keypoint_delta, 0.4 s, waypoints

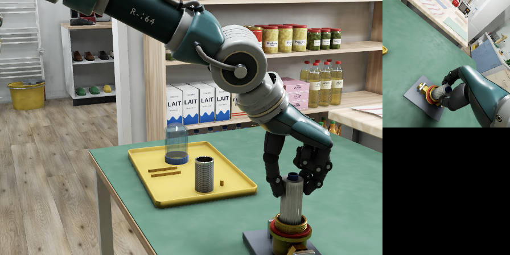R 149 278 619, 0 100 0, 95 0 32, 28, tips 14 24 125, 24 66 126, 6 67 125, -10 43 56, -22 42 51. Base. Camera 411, 0 29 96, 100 0 0

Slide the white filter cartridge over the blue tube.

R490472520493500498507500503t500497500i500505500m500503500r500499502l500499501 B500500500
